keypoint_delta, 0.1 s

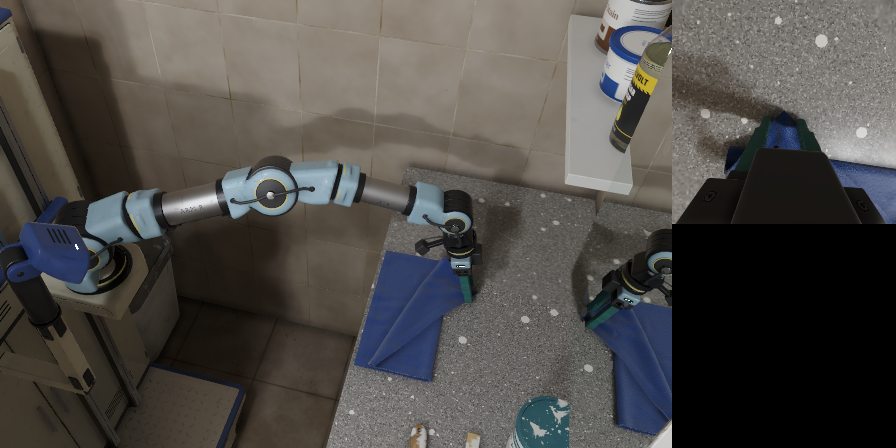R 305 1118 844, 27 96 -5, -20 0 -98, 38. Camera 2045, 1 73 68, 100 -1 0

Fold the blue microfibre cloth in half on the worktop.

R500501500
